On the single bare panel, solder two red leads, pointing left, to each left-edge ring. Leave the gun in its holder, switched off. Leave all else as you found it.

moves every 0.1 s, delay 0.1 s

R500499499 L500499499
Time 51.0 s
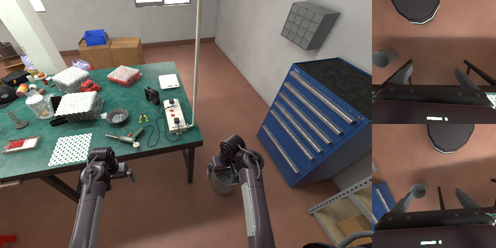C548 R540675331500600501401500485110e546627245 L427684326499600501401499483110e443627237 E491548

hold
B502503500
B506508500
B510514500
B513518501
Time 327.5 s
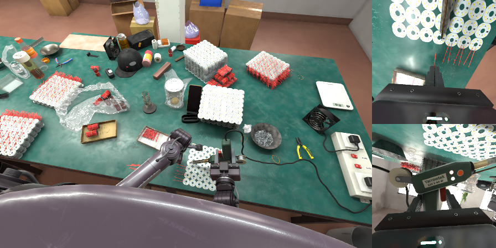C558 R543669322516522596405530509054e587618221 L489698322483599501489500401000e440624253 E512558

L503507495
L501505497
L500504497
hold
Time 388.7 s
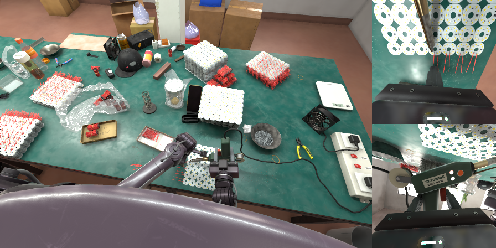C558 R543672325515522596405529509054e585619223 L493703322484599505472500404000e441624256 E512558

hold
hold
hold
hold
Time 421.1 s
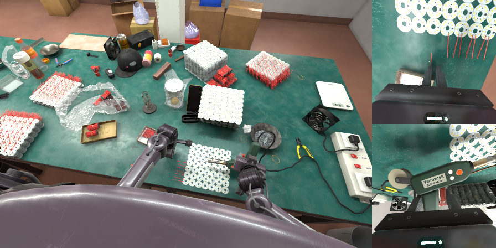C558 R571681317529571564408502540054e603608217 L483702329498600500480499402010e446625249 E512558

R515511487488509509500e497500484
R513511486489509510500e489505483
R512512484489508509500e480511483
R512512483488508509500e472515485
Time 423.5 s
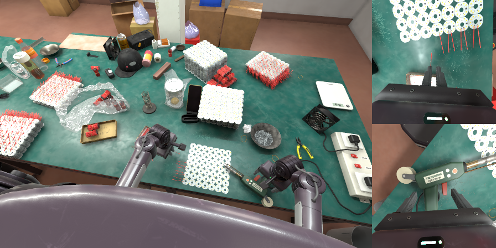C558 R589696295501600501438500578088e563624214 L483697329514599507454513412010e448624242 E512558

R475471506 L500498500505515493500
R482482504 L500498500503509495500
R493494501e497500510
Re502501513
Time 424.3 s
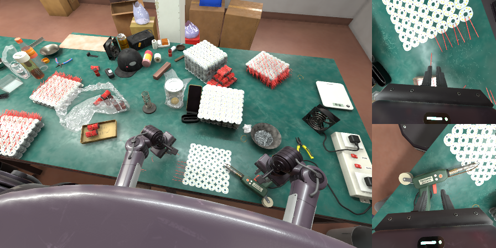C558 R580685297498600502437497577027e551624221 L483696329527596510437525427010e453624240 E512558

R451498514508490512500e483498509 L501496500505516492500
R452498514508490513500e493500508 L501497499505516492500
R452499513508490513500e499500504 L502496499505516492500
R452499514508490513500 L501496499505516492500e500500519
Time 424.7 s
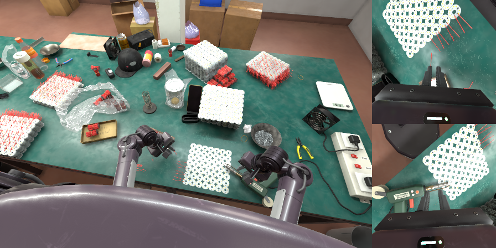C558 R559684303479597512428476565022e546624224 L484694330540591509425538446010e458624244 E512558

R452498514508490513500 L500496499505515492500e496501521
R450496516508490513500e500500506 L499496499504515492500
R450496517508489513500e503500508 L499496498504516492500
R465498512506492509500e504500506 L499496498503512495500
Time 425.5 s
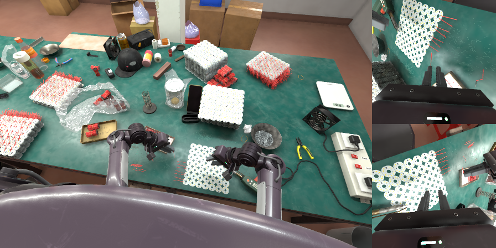C558 R527682313450584519426446541022e546624225 L484692329557582501420556479010e455624255 E512558

R500499500
hold
L500500500
hold
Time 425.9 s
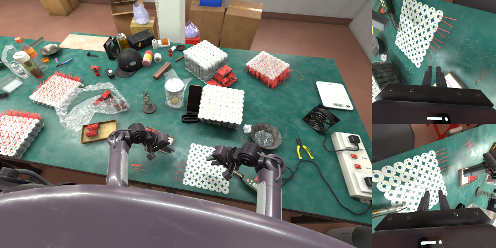C558 R527682314449584519427446541022e546624225 L484692329557582501420556479010e455624256 E512558

hold
hold
R479499504504496506500 L501497500502507497500e483500510
R458498510507491511500e506500508 L502496500505514493500e456498518
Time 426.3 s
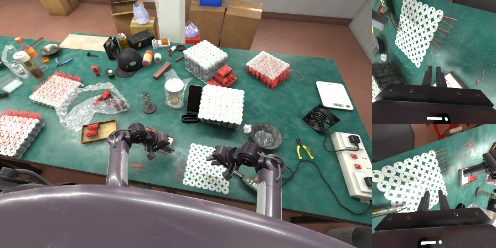C558 R527682314449584520427446541022e546624225 L484692329557582501420556478010e455624256 E512558

R452497512508490512500e507500513 L500496498505516492500e446495521
R453497512508490513500 L498497496504516492500e453491523
R452496511508490513500e500498519 L499496496504516492500e464488526
R454497509508490512500e504498520 L500495497505515492500e472486527
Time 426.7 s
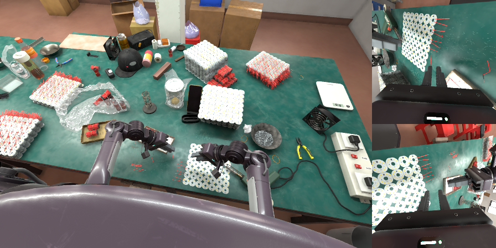C558 R505681319430569519435428522022e547623232 L485691329566575491425566503010e432620266 E512558

R465505506505494507500e504498516 L500499498503509495500e483490518
R476512504e506499511 L499503498
R488509501e506500506
R498503498
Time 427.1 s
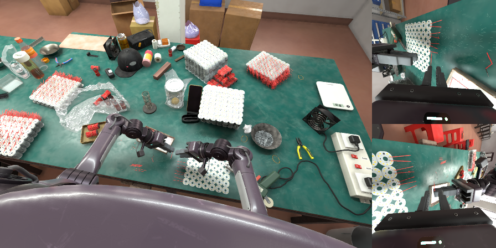C558 R490684322423562517440421513022e549623236 L484691328569571486430570514010e428618270 E512558

hold
hold
hold
hold
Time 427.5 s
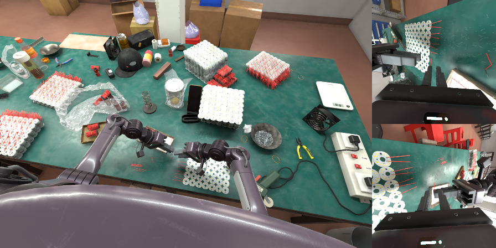C558 R490684322423562518440421513022e549623237 L484691328569571486430570514010e427618270 E512558

hold
L502499498
R501499499 L502498498
hold
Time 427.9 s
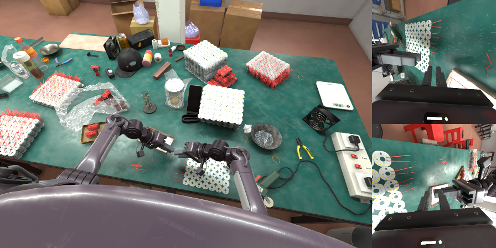C558 R490684322423562518440421513022e549623236 L484691328569571487430570514010e428618270 E512558

hold
hold
R492507502
R484515504
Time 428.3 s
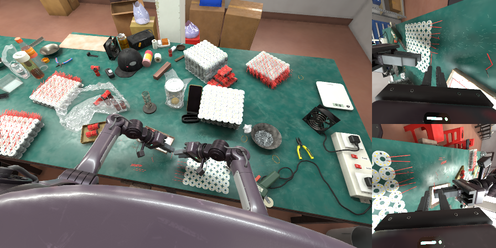C558 R490684322423562518440421513022e549623236 L484691328569571486430570514010e427618270 E512558

R485513503
R491508501
R496503500e503499506
hold
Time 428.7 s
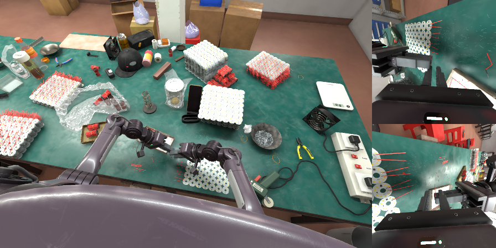C558 R484690324423562517440421513022e548622240 L484691328569571486430570514010e428618270 E512558

hold
R501499498500500500478
hold
hold
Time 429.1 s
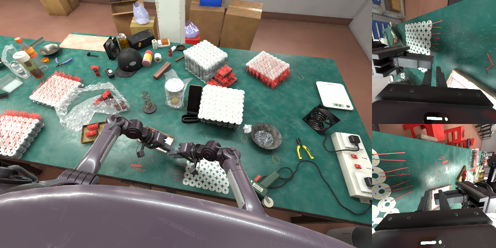C558 R483690324423562518440421513022e548622241 L484691328569571486430570514010e427618270 E512558

hold
hold
hold
R502501499500500500500 L500498499500501500500
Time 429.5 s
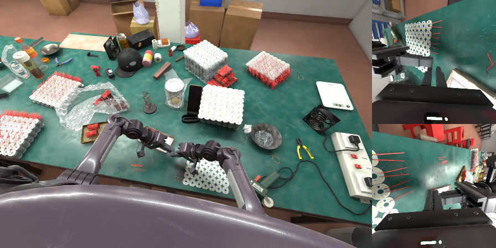C558 R483690324423562518440421513001e548622240 L484691328569571487430570514010e428618270 E512558

hold
hold
hold
hold
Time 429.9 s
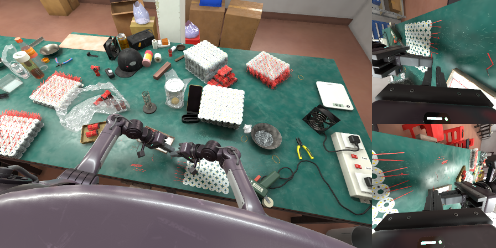C558 R483690324423561518440421513000e548622241 L484691328569572487430570514010e428618270 E512558

hold
hold
hold
hold
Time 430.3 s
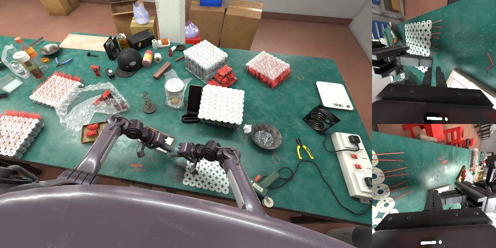C558 R483690324423561518440421513000e548622241 L484691328569572487430570514010e428618270 E512558

L499498498e496497504
L498497498e494496504
L498497499e494497505
Le495497506
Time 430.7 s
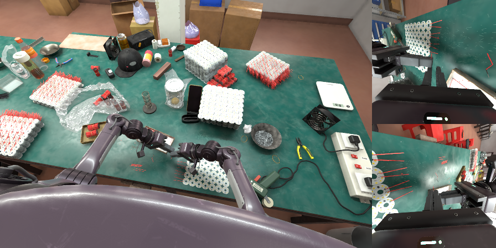C558 R483690324423561517440421513000e548622241 L484691328569572487430570514010e426618270 E512558

L498497501
L498496502e496495508
L497495503e494494509
L497495505e495494509
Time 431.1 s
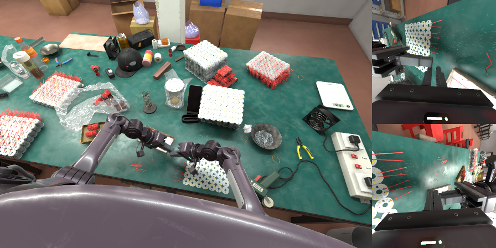C558 R483690324423561518441421513000e548622241 L484691328569571486430570514010e424617271 E512558

L496494506e496495510
L496493506e496495509
Le497495507
hold
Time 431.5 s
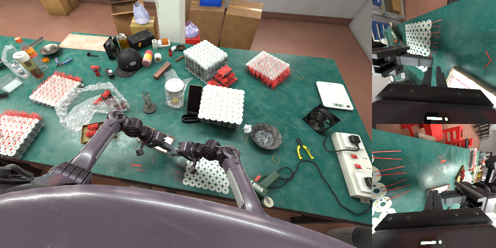C558 R482689325422560518441420512000e548622241 L484690329569571485430570514010e422615273 E512558

L497495505
hold
hold
hold
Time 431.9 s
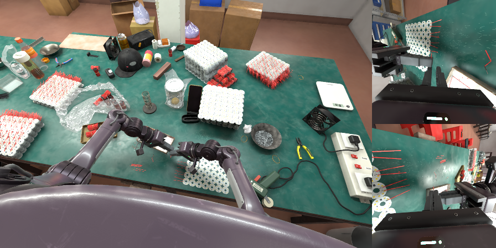C558 R483689325422560518441420512000e548622241 L484690329568571485430570514010e422615274 E512558

L496494504
L495493503e493497502
L494493503e491496502
L494492503e491495502
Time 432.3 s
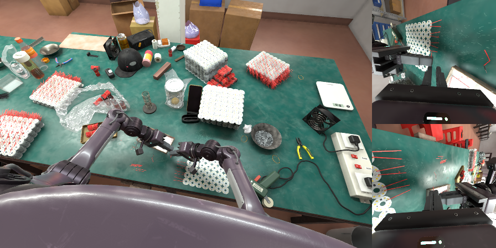C558 R482689325422560518441420511001e548622241 L483689329568571485430570514010e421614274 E512558

L493491503e492494503
L492491503e492494503
L493490503e491494504
L493490504e491494504
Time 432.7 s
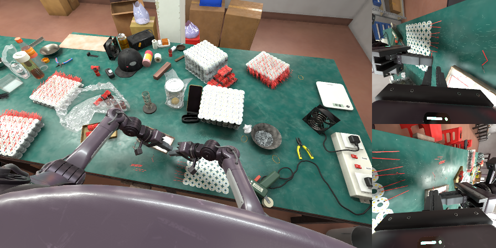C558 R482688325422559518442419510001e548622241 L482689329568572486430570514010e419613274 E512558

L497495499
hold
hold
hold
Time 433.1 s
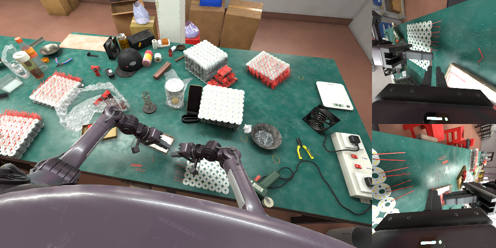C558 R484690324423561517440421513000e549622241 L480686330569571486430570514010e416612274 E512558

hold
hold
hold
hold
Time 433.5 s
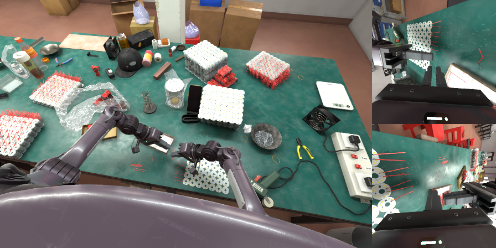C558 R484690324423562517440421513000e549622241 L480686330569571486430570514010e416612274 E512558

hold
hold
hold
hold
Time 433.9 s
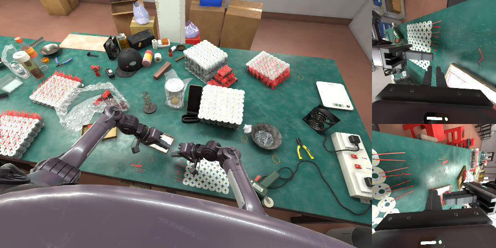C558 R484690324423562517440421513000e549622241 L480686330569571486430570514010e416612274 E512558

hold
hold
hold
hold
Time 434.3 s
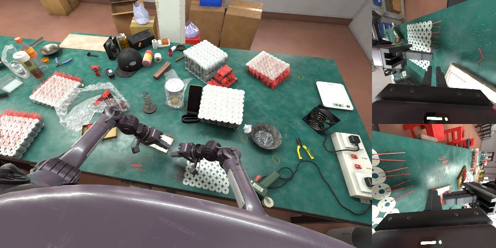C558 R484690324423562517440421513000e549622241 L480686330569571486430570514010e416612274 E512558

hold
hold
hold
hold
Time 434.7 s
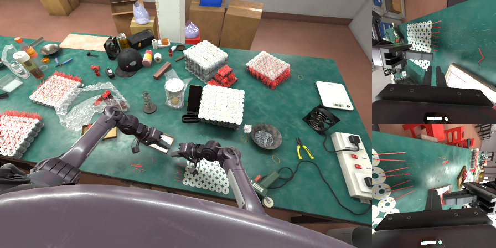C558 R484690324423562517440421513000e549622241 L480686330569571486430570514010e416612274 E512558

hold
hold
hold
hold
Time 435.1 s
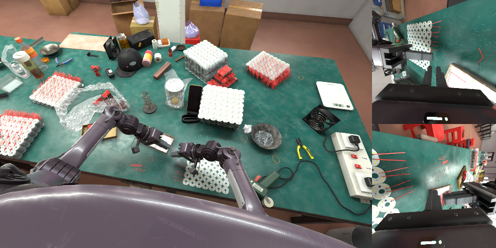C558 R484690324423562517440421513000e549622241 L480686330569571486430570514010e416612274 E512558

hold
hold
hold
hold
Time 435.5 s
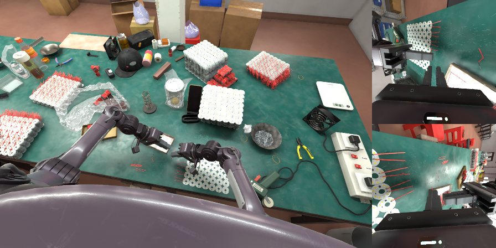C558 R484690324423562517440421513000e549622241 L480686330569571486430570514010e416612274 E512558

hold
hold
hold
hold
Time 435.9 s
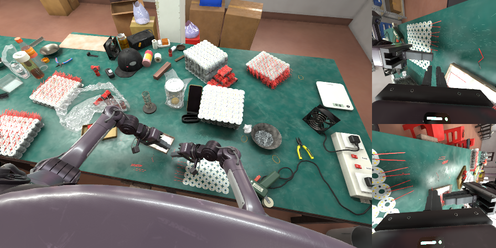C558 R484690324423562517440421513000e549622241 L480686330569571486430570514010e416612274 E512558

hold
hold
hold
hold
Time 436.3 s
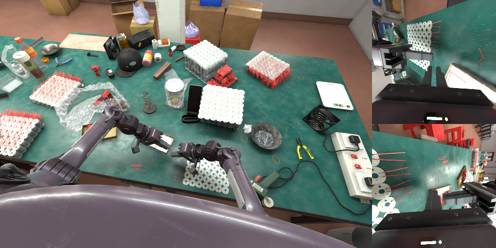C558 R484690324423562517440421513000e549622241 L480686330569571486430570514010e416612274 E512558

hold
hold
hold
hold
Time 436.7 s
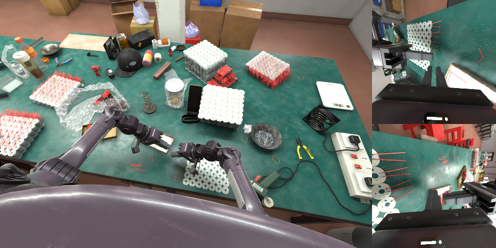C558 R484690324423562517440421513000e549622241 L480686330569571486430570514010e416612274 E512558

hold
hold
hold
hold
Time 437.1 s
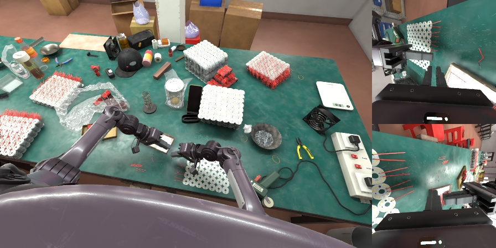C558 R484690324423562517440421513000e549622241 L480686330569571486430570514010e416612274 E512558

hold
L493480502e485490503
L486464504501501500524e472481506
L489475504505506499500e477480510
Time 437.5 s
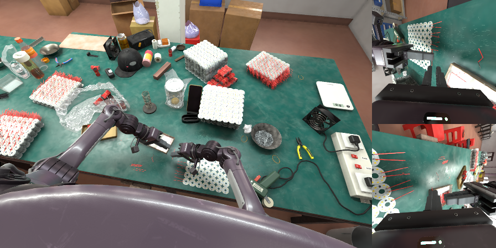C558 R483690324423562517440421513000e548622241 L478680331568572486430570515010e409608275 E512558

L495494503509511497500e488483515
L498501504511514496500e493484517
L498501504512514497500e495485518
L498501503511514497500e497486516
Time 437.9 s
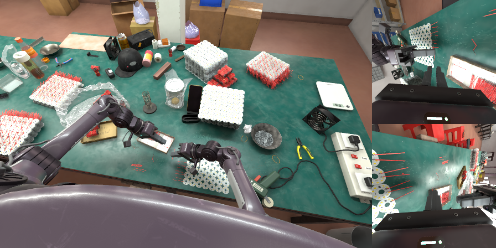C558 R484690324423562517440421513000e549622241 L475677333569571485436570532018e406602280 E512558

L498502503511514497500
L498502504512513497500
L497501504512513497500
L497501504511514497500
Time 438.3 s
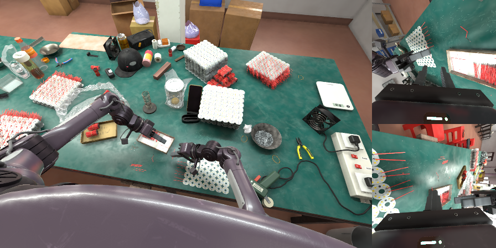C558 R484690324423562518440421513000e549622241 L474679335569570482449564557034e405598285 E512558

L498502504511514498500
L499502504512514497500
L498501504511514497500
L497501503511514498500
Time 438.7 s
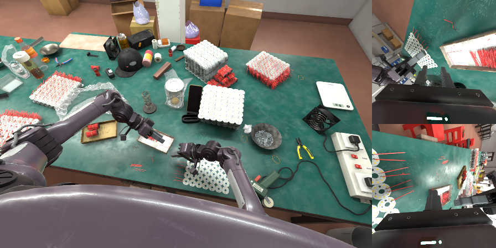C558 R484690324423562517440421513000e549622240 L472680338568570480466554577034e407596289 E512558

L498501503511512498500
Re510500505 L499500501507507498500
Re520499508
Re523498510
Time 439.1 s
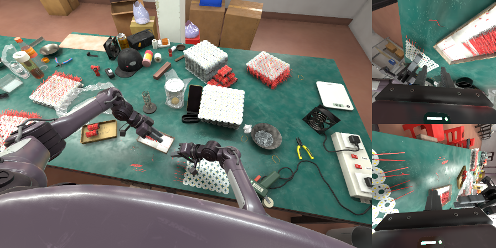C558 R484690324423562517440421513000e551622241 L471681340567571479482543588034e409595292 E512558

R501499499e523497511
Re523496512
Re522495513
Re521494513
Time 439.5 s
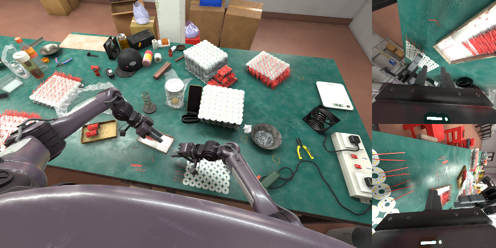C558 R483690324423562518440421513000e561621245 L471681340567571479482543588034e409595292 E512558

Re519493514
Re518492515
Re517491515
Re516490516
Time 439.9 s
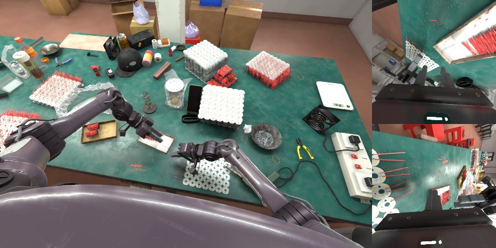C558 R483690324423562517440421513000e572618251 L471681340567571479482543588034e409595292 E512558

Re515489516 L501499499
R499499503500501500514e507490516 L500500500502503500500
R494499511500503499508e494493515 L499501502507509498500
R489499518500504499500e484496514 L498502504510513497500
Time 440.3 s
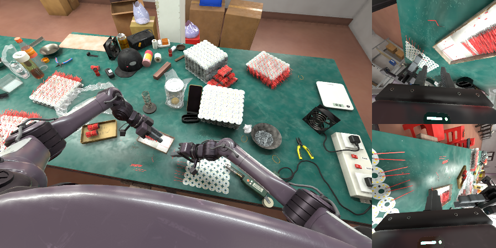C558 R483690325423562518440421514000e576614256 L471681340567571478484542589034e409595293 E512558

R489500519500504498500e482497514 L498502505511514497500
R490499519500505498500 L497501504512514497500
R490498519499505498500 L498501504512514497500
R490498519499504498500 L497501504512513498500
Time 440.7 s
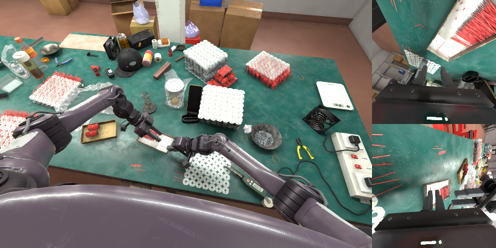C558 R478691333426564523439423518006e569613261 L470682342566572476506527596034e412593297 E512558

R490500520500504499500 L497500504511513497500
R491500520500505499500 L496501503511514497500
R491499519500505498500 L498501504512514497500
R494501514500504498500 L502507501509511498500
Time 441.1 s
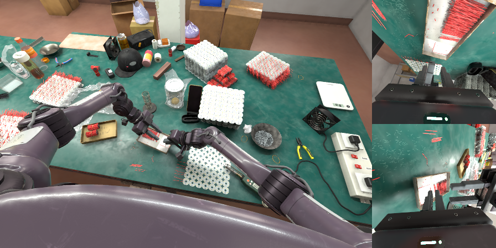C558 R474691343429565527439424523006e560610267 L468683345564573475527509596034e415591300 E512558

R498507505 L509517496504505499500
R500511500 L512520494
R500511499 L508510496501500501500
R500508499
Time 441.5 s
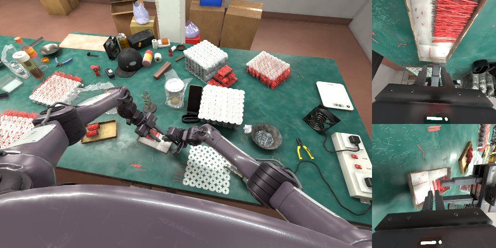C558 R472694347431567529438425525006e553608270 L471690345563573475537500593034e422592303 E512558

hold
hold
hold
hold
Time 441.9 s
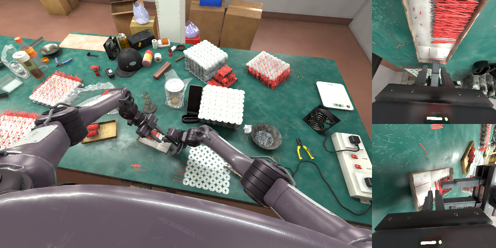C558 R471697347431567529438425525006e550606272 L471690345563574475537500593034e422593302 E512558

hold
L501499497
R501498497 L501499496
L501498496
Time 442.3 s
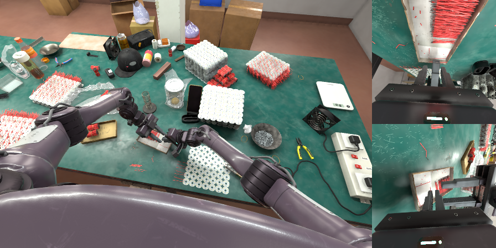C558 R471697347431567529438426525006e550606272 L471690345563574475537500593034e422593302 E512558

R502498497
hold
R501498498
hold
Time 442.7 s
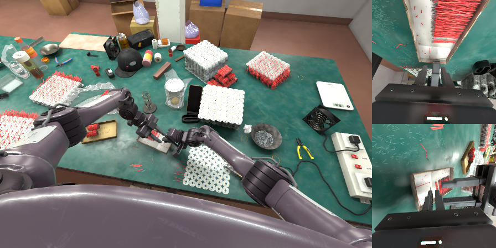C558 R472697347431567529438426525006e551607271 L471690345563574475537500593034e421593302 E512558

L503500498
L510505498499500500500
L518510498
L518511498
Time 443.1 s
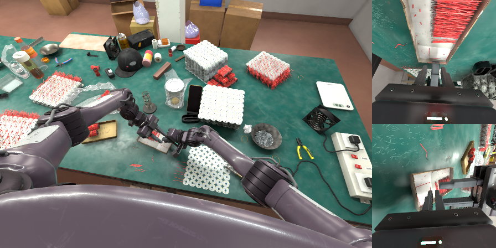C558 R472696347432567529438426525006e551607271 L473692345563574475537501593034e425593303 E512558

L511509496
L505504496
hold
hold
